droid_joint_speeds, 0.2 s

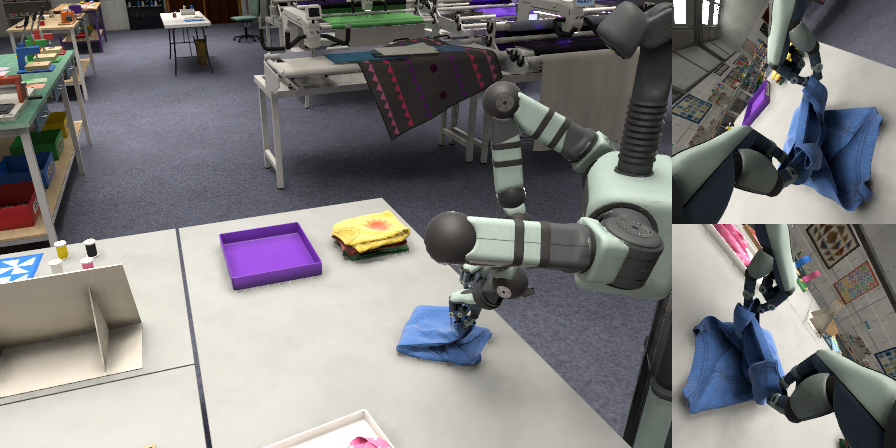R joints 126 -4 16 143 -8 57 -32, 350 -68 111, 11 0 -99, 81 58 9, 0, tips 13 31 104, 14 44 104, 6 38 53, -8 36 47. L joints 102 27 53 144 49 60 -24, 346 74 108, 12 0 -99, -84 54 -10, 0, tips 13 -34 103, 14 -47 104, 6 -38 53, -8 -36 47. Torso joints 780. Base. Camera 214 1183 893, 33 -84 -44, -94 -35 -3

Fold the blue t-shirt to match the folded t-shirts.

[-0.24, 0.00, 0.00, 0.03, -0.08, 0.29, -0.21, 1.00, 0.000, 0.000, 0.000, 0.000, 0.000, 0.000, 0.000, 0.000, 0.000, 0.000, 0.000, 0.000, -0.26, 0.20, -0.04, 0.01, -0.42, 0.23, -0.61, 1.00, 0.000, 0.000, 0.000, 0.000, 0.000, 0.000, 0.000, 0.000, 0.000, 0.000, 0.000, 0.000, -0.038, 0.000, 0.000, 0.00]
